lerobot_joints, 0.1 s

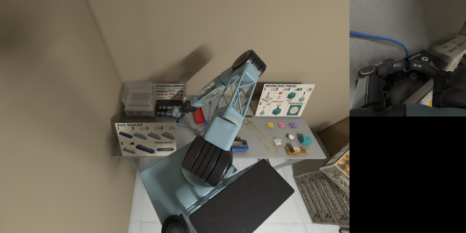R joints 64 79 32 115 -31 -10 -76, 600 -153 42, 47 38 -80, 48 65 59, 8, tips 0 -18 157, 30 129 153, 0 13 159, -30 118 162. Torso joints 808. Base. Head -32 57. Camera -1 167 1096, 46 -28 -84, -52 -85 0
{"j1.pos": 64.0, "j2.pos": 79.4, "j3.pos": 32.2, "j4.pos": 115.1, "j5.pos": -31.5, "j6.pos": -10.4, "j7.pos": -76.2, "grip.pos": 5, "thumb_x.pos": 0.0, "thumb_y.pos": -17.9, "thumb_z.pos": 156.9, "index_x.pos": 30.3, "index_y.pos": 129.1, "index_z.pos": 152.7, "middle_x.pos": 0.0, "middle_y.pos": 13.1, "middle_z.pos": 159.2, "ring_x.pos": -30.3, "ring_y.pos": 118.0, "ring_z.pos": 162.4, "t1.pos": 807.9, "forward.pos": 0.0, "left.pos": 0.0, "turn_left.pos": 0.0, "pan.pos": -31.6, "tilt.pos": 57.3}

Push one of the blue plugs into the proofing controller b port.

{"j1.pos": 64.0, "j2.pos": 79.5, "j3.pos": 32.3, "j4.pos": 114.8, "j5.pos": -31.5, "j6.pos": -10.2, "j7.pos": -76.2, "grip.pos": 0, "thumb_x.pos": 0.0, "thumb_y.pos": -12.4, "thumb_z.pos": 154.4, "index_x.pos": 30.3, "index_y.pos": 127.1, "index_z.pos": 154.7, "middle_x.pos": 0.0, "middle_y.pos": 6.2, "middle_z.pos": 155.0, "ring_x.pos": -30.3, "ring_y.pos": 123.0, "ring_z.pos": 158.4, "t1.pos": 807.9, "forward.pos": -0.1, "left.pos": 0.0, "turn_left.pos": 0.0, "pan.pos": -31.6, "tilt.pos": 57.3}
